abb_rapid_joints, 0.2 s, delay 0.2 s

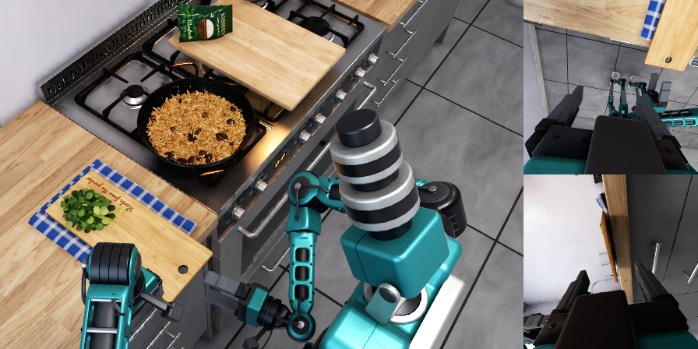R joints 60 2 -121 111 -35 -111 -164, 371 65 925, 98 20 -1, -1 0 -100, 82. L joints 110 60 -82 112 109 -109 56, 379 259 1130, 0 0 -100, 0 -100 0, 94. Torso joints 209. Camera 43 445 2038, 30 -50 -81, -82 -57 5
T_ROB_R: MoveAbsJ [59.9,2.1,-121.4,110.9,-34.7,-110.8,-163.7], vmax, fine, tool0;
T_ROB_R: g_MoveTo 81.7;
T_ROB_L: MoveAbsJ [109.9,59.8,-82.3,111.9,109.4,-108.8,56.2], vmax, fine, tool0;
T_ROB_L: g_MoveTo 94.0;
Set_torso [208.9];

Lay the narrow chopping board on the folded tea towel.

T_ROB_R: MoveAbsJ [62.4,5.2,-125.6,116.7,-37.8,-107.4,-162.4], vmax, fine, tool0;
T_ROB_R: g_MoveTo 94.0;
